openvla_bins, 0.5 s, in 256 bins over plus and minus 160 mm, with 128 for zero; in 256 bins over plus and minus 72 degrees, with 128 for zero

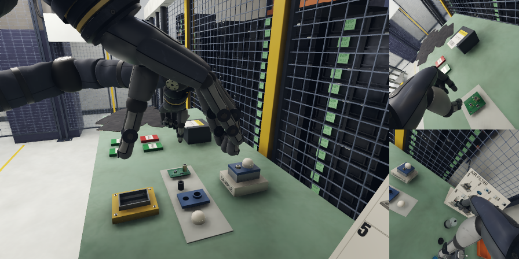R -21 17 266, 0 94 34, 97 -8 23, 96, tips 15 -12 123, 21 106 124, 4 106 125, -13 107 122, -28 104 102. L -48 20 696, 0 94 33, 20 33 -92, 9, tips 16 -29 123, 16 -63 124, 6 -44 74, -10 -40 66, -22 -39 60. Camera 390, 0 -94 -34

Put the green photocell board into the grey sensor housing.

128 128 128 128 128 128 255 128 128 128 128 128 128 128 128 128 128 128 128 128 128 128 138 178 149 128 124 127 35 128 128 128 128 128 128 128 128 128 128 127 128 128 128 128
